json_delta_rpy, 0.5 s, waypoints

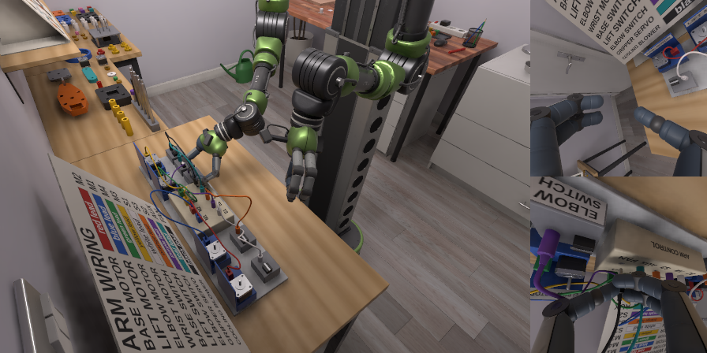R 505 -10 879, 73 31 -62, -47 87 -12, 0, tips 0 -7 130, 12 2 128, -12 12 131. L 445 333 1067, 57 55 -61, -29 -56 -77, 37, tips 0 27 129, 12 -26 131, -12 -27 130. Base. Camera 721 608 1502, -43 -57 -70, -81 59 2

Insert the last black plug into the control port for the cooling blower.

{"right": {"position": {"x": -0.9, "y": -0.3, "z": -6.6}, "rotation": {"roll": 0.1, "pitch": 1.7, "yaw": 0.0}, "thumb": {"thumb_x": 0.0, "thumb_y": 8.0, "thumb_z": -6.0}, "index": {"index_x": 0.0, "index_y": -0.7, "index_z": -0.7}, "middle": {"middle_x": 0.0, "middle_y": -9.0, "middle_z": -4.0}}, "left": {"position": {"x": -0.2, "y": 0.2, "z": 0.0}, "thumb": {"thumb_x": 0.0, "thumb_y": -0.4, "thumb_z": -0.4}, "index": {"index_x": 0.0, "index_y": 0.1, "index_z": -0.1}, "middle": {"middle_x": 0.0, "middle_y": -0.1, "middle_z": -0.1}}, "base": {"forward": 0.0, "left": 0.1, "turn_left": 0.0}}
